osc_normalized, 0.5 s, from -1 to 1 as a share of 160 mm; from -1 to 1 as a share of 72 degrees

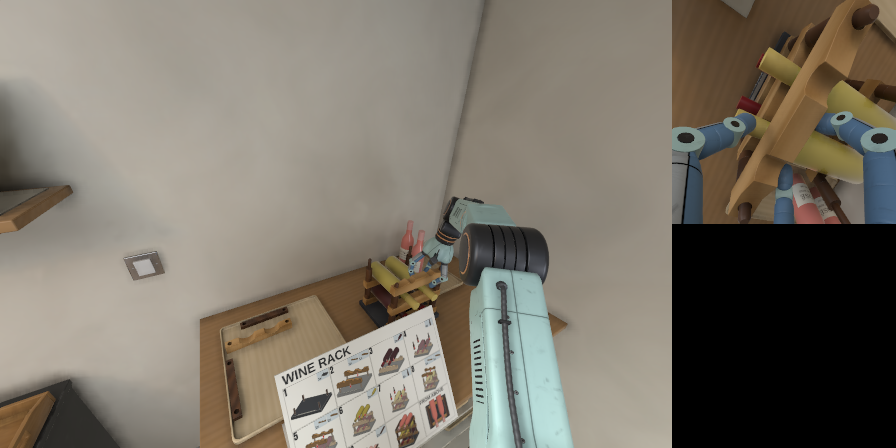R 505 -399 221, 16 19 -97, 99 0 17, 60, tips 0 -38 147, 33 20 147, -33 19 147. Base. Camera 50 168 743, 80 -41 -44, -45 -89 0

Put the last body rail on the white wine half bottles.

[0.006, 0.014, 0.124, -0.002, -0.003, 0.003, 0.18, 0.000, 0.000, 0.000, 0.000, 0.000, 0.000, 0.000, 0.000, 0.000, 0.000, 0.000, 0.000]
